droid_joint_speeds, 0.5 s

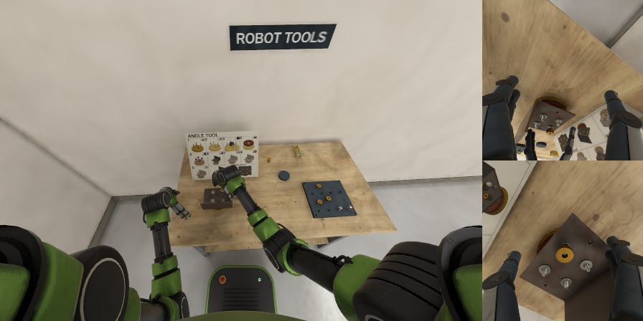R joints -34 18 81 11 -60 162, 541 106 73, 0 0 -100, -66 -75 0, 126, tips 0 -75 145, 12 74 146, -12 74 146. L joints 20 -13 119 5 -64 -165, 447 307 97, 13 -22 -97, 86 50 0, 126, tips 0 75 145, 12 -74 147, -12 -74 147. Torso joints 707. Base. Head 0 52. Camera 109 1 887, 62 0 -78, 0 -100 0

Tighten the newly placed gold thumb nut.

[0.03, -0.03, 0.16, 0.09, -0.16, -0.14, 0.00, 0.000, 0.000, 0.000, 0.000, 0.000, 0.000, 0.000, 0.000, 0.000, 0.00, 0.00, 0.00, 0.00, 0.00, 0.00, 0.00, 0.000, 0.000, 0.000, 0.000, 0.000, 0.000, 0.000, 0.000, 0.000, 0.000, 0.000, 0.000, 0.000, 0.00, 0.00]
